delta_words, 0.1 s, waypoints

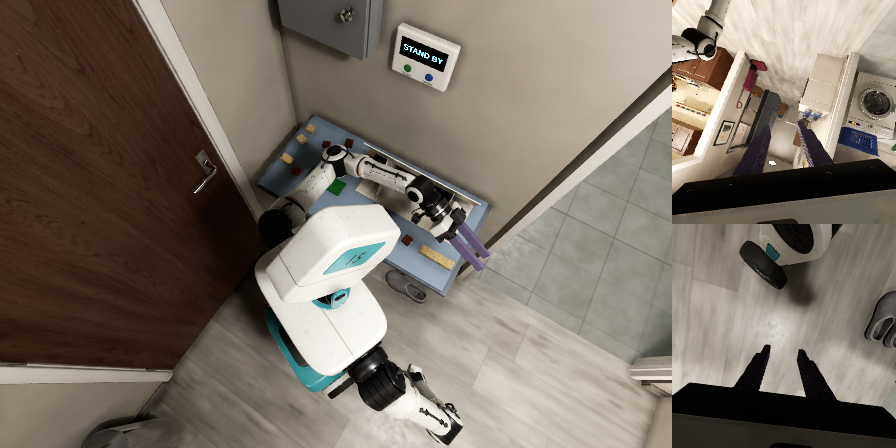R 258 1688 -12, 0 100 0, 42 0 91, 50. L 381 954 301, 66 34 -67, 52 45 73, 50. Base. Camera 2128, -2 92 40, 100 2 0

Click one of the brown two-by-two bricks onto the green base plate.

R right 0 tipaway 0 L left 7 down 30 away 6 tipaway 7 cw 2 tipleft 3 B500500500
